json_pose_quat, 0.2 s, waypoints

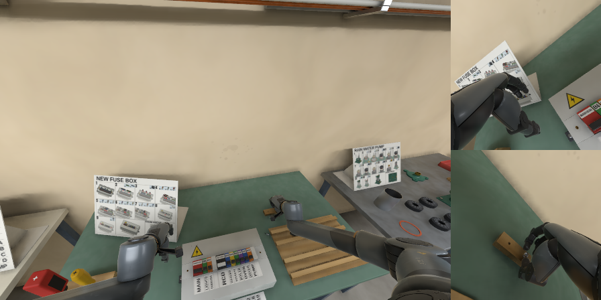R 561 -427 857, 8 -19 -98, 99 -7 10, 7, tips 17 30 107, 25 62 109, 6 44 75, -13 40 67. L 436 120 1023, 0 0 -100, -100 3 0, 70, tips 17 -4 124, 28 -90 125, 6 -90 125, -16 -90 121. Base. Head -14 34. Camera 135 -22 1616, 80 -20 -56, -25 -97 0
{"right": {"position": [0.561, -0.427, 0.857], "rotation": [0.100, 0.729, 0.676, -0.034], "gripper": 0.007, "thumb": [0.017, 0.030, 0.107], "index": [0.025, 0.062, 0.109], "middle": [0.006, 0.044, 0.075], "ring": [-0.013, 0.040, 0.067]}, "left": {"position": [0.436, 0.120, 1.023], "rotation": [0.001, -0.696, 0.718, 0.001], "gripper": 0.070, "thumb": [0.017, -0.004, 0.124], "index": [0.028, -0.090, 0.125], "middle": [0.006, -0.090, 0.125], "ring": [-0.016, -0.090, 0.121]}, "base": [0.000, 0.000, 0.000], "head": [-0.250, 0.599]}

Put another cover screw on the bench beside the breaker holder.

{"right": {"position": [0.561, -0.426, 0.855], "gripper": 0.000, "thumb": [0.017, 0.034, 0.107], "index": [0.024, 0.058, 0.109], "ring": [-0.013, 0.040, 0.066]}, "left": {"position": [0.437, 0.120, 1.023], "thumb": [0.017, -0.003, 0.124], "index": [0.027, -0.090, 0.125], "ring": [-0.017, -0.090, 0.121]}, "head": [-0.251, 0.598]}
